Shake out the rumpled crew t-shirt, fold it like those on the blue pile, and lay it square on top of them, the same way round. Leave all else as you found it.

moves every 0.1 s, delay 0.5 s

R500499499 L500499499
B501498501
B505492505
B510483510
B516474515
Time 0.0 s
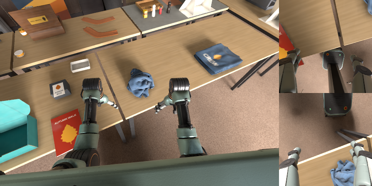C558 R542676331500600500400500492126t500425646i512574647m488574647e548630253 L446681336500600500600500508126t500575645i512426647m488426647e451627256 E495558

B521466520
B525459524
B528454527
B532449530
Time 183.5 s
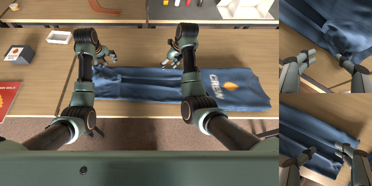C561 R541645374489599510591506542049t500466646i512532647m488533647e550608292 L455641379514594532413527458050t500534646i512467647m488467647e446614285 E500560

R488494504497515502500 L505496491504514503500
R487494503497514502500 L504496491504514503500
R487493504498514502500 L504495490504514503500
R487493503498515502500 L504495490503514503500
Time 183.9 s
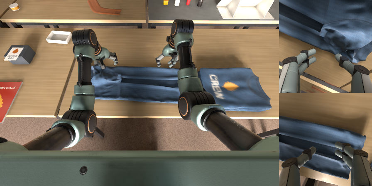C561 R536643377488599509597510520049t500466646i512532647m488533647e547604295 L457640375517593533406524478050t500534646i512467647m488467647e446616282 E500560

R487494503497515502500 L504495491503514503500
R487494502497514502500 L504495491504514503500
R487493502498514502500 L504495490504514503500
R487493501498515501500 L504495490505514504500
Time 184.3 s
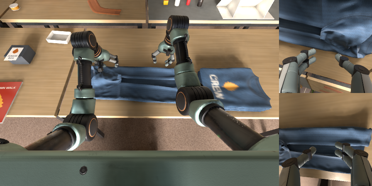C561 R530641379486599507599514498049t500466646i512532647m488533647e545600298 L459638372519592534402521500050t500534646i512467647m488467647e447618279 E500560

R487493501497515501500 L504495490505513504500
R487493501497514501500 L503495489505513504500
R488493501497513501500 L503494490505513503500
R487494501497514501500 L504495490505514503500
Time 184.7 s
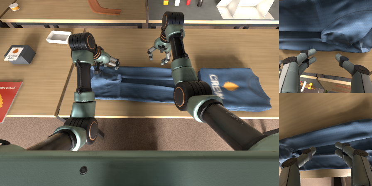C561 R525639381485599506596516476049t500466646i512532647m488533647e542597300 L460637369522591535404516521050t500534646i512467647m488467647e448620277 E500560

R487493501497514501500 L503495490505514504500
R487493500497514500500 L503495489504513504500
R488492500497514500500 L504494489504513504500
R487493500498514501500 L504494489505514504500
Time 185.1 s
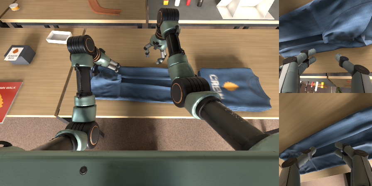C561 R519636382485599506588516455049t500466646i512532647m488533647e540593302 L462635365525590536409508541050t500534646i512467647m488467647e449621273 E500560

R487492500498514501500 L503494489505514503500
R488493499497514501500 L503495489505513503500
R493495499498509500500 L502496493503508502500
R498498498
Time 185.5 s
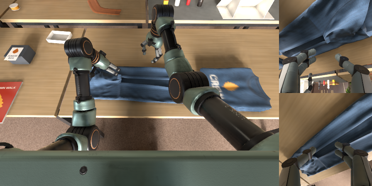C561 R513634383485599504575514435049t500466646i512532647m488533647e537588304 L464633360528588538421499561050t500534646i512467647m488467647e449623270 E500560

hold
hold
hold
hold
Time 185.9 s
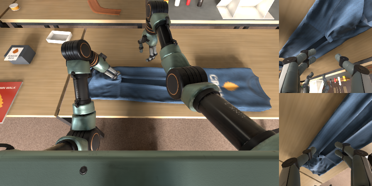C561 R508631384485599503561512422049t500466646i512532647m488533647e535584305 L465631356530587538433491574050t500534646i512467647m488467647e450624267 E500560

L500499499 B500499501
B499495503
B499490506
B498484510
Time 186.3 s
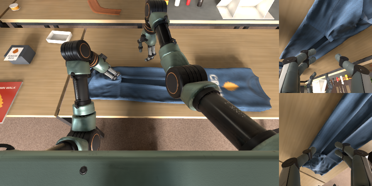C561 R506631384485599503557511419049t500466646i512532647m488533647e534584305 L465630355531587538436489576050t500534646i512467647m488467647e450624267 E500560

B497478513
B496472517
B496468520
B495463523
B495458526
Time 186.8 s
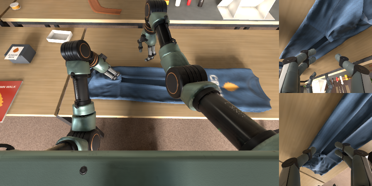C561 R507631384485599503558511419049t500466646i512532647m488533647e535584305 L466630355531587538436489576050t500534646i512467647m488467647e451624267 E500560

B495454528
B494450531
B493444535
B493441536
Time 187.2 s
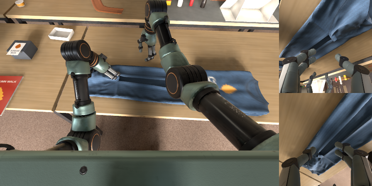C561 R507631384485599503558511419049t500466646i512532647m488533647e534584305 L465630355531587538436489576050t500534646i512467647m488467647e450624267 E500560

B493437538
R503499499500500501500 B493436540
B493433542
B493429544
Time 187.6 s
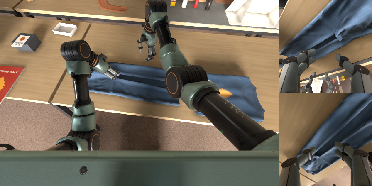C561 R507631384485599503558511419049t500466646i512532647m488533647e535584305 L465630355531587538436489576050t500534646i512467647m488467647e450624267 E500560

B493429544
B492426546
B492424547
R501499498 B492424546
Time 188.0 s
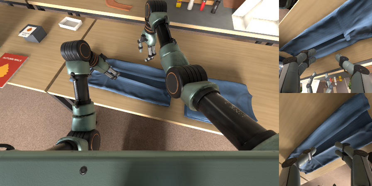C561 R506631384484599503557511419049t500466646i512532647m488533647e534584306 L465630356531587538436489576050t500534646i512467647m488467647e449624268 E500560

B492424547
B492424547
B493425546
B493426545
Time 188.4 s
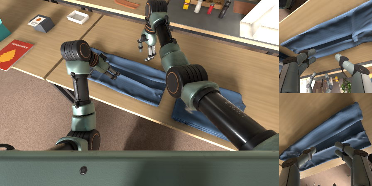C561 R507631384484599503557511419049t500466646i512532647m488533647e535584305 L465630356531587538436489576050t500534646i512467647m488467647e450624267 E500560

B493428545
B492430544
B492431543
B493434541
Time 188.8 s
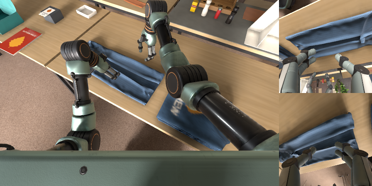C561 R506631384484599503557511419049t500466646i512532647m488533647e534584306 L465630356531587538436489576050t500534646i512467647m488467647e450624268 E500560

B493437539
B493440537
B494444535
B495449532
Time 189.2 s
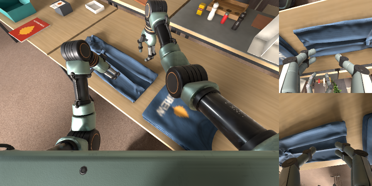C561 R506631384484599503557511419049t500466646i512532647m488533647e534584305 L465630356531587538436489576050t500534646i512467647m488467647e450624267 E500560

B494453529
B494456527
B495461524
B496467520
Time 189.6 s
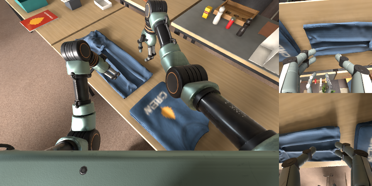C561 R506631384484599503557511419049t500466646i512532647m488533647e536584305 L465630356531587538436489576050t500534646i512467647m488467647e452624266 E500560

B496472517
B497477515
B498483511
B499488508
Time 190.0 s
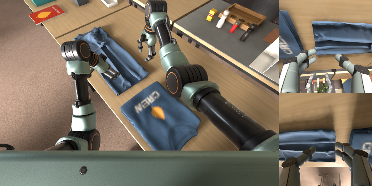C561 R506631384484599503557511419049t500466646i512532647m488533647e536584305 L465630355531587538436489576050t500534646i512467647m488467647e451624266 E500560

B499494504
hold
hold
hold
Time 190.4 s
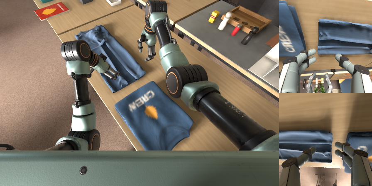C561 R506631384484599503557511419049t500466646i512532647m488533647e534584305 L465630356531587538436489576050t500534646i512467647m488467647e449624267 E500560

hold
hold
hold
R501504498e501502501 L500504499e500504501
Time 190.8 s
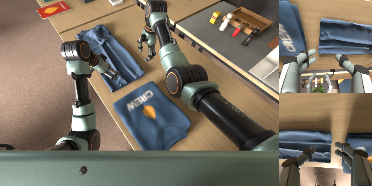C561 R506631384484599503557511419049t500466646i512532647m488533647e534584305 L465630355531587538436489576050t500534646i512467647m488467647e449624267 E500560

R500512498e501510501 L500512499e500512501
R500520499e501517501 L500520499e499519500
R500524499e501520501 L501525499e499522499
R501523499e501520501 L501523499e499522500
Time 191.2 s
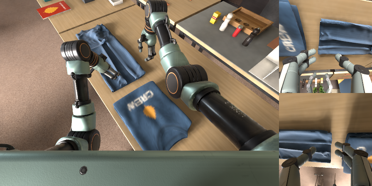C561 R506631384484599503557511419049t500466646i512532647m488533647e534584305 L465630355531587538436489576050t500534646i512467647m488467647e450624267 E500560

R501522498e501520501 L500522499e500522501
R501520498e501519501 L500520499e499521501
R500518498e501518502 L500518499e500520502
R500512499e500516502 L500512499e500518505
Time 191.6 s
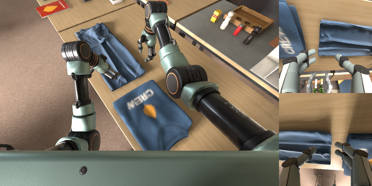C561 R506632384484599503557511419049t500466646i512532647m488533647e534584305 L465631356531587538436489576050t500534646i512467647m488467647e450624267 E500560

hold
hold
L501498499
hold
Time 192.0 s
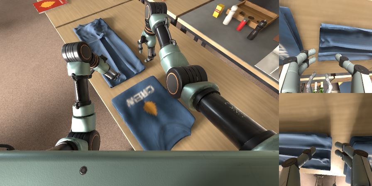C561 R506632384484599503557511419049t500466646i512532647m488533647e534584305 L465632356531587538436489576050t500534646i512467647m488467647e450624267 E500560

hold
R499510496 L500510498499500501500
R498520494500500501500 L499520497498501501500
R497523493501500502500 L499523496497501501500
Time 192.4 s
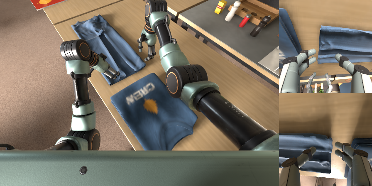C561 R506630384484599503557512419049t500466646i512532647m488533647e534584305 L465630355531587538436489576050t500534646i512467647m488467647e450624267 E500560

R497521493 L499521496497501501500
R497520494501500501500 L499519497497501501500
R497517495500501502500 L499517497498501502500
R498515496 L500515498498501502500
